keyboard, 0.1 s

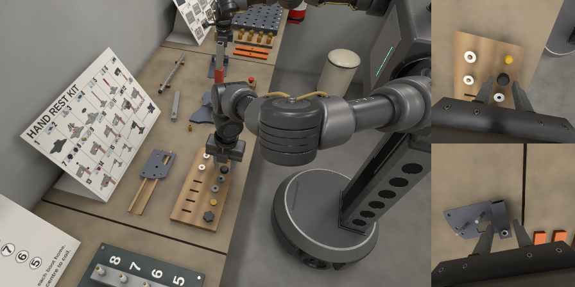R 39 732 1159, 0 100 0, 12 0 99, 42. L 35 725 509, 0 100 0, 96 0 -28, 40. Base. Camera 771, 1 77 64, 100 -1 0

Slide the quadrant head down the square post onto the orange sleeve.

R> d1 f4 L> a1 f4
